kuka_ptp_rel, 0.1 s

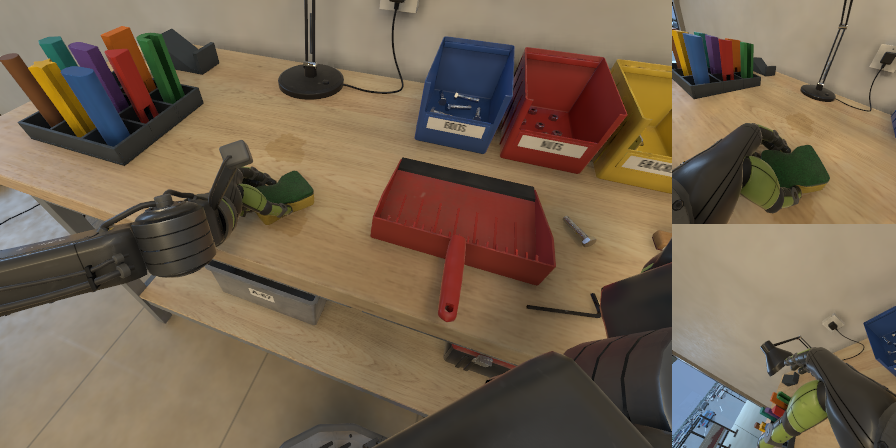R joints 104 68 -40 135 -114 81 -35, 390 -202 416, 66 75 -4, 75 -66 -3, 96, tips 15 -12 123, 21 106 124, 4 106 125, -13 107 122, -28 104 102. L joints 83 24 -93 116 26 -64 135, 480 -96 21, 17 -71 -68, -98 -19 -5, 45, tips 16 -15 125, 24 -75 126, 6 -76 126, -10 -41 65, -22 -40 58. Torso joints 330. Camera 92 -33 395, 59 -27 -76, -41 -91 0

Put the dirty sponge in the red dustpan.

R: PTP_REL {A1 0.09, A2 -0.05, A3 0.01, A4 0.00, A5 0.04, A6 0.10, A7 0.01}
L: PTP_REL {A1 -0.39, A2 -1.25, A3 -0.05, A4 2.71, A5 -0.93, A6 -3.64, A7 1.69}
L: GRIP(30.4)
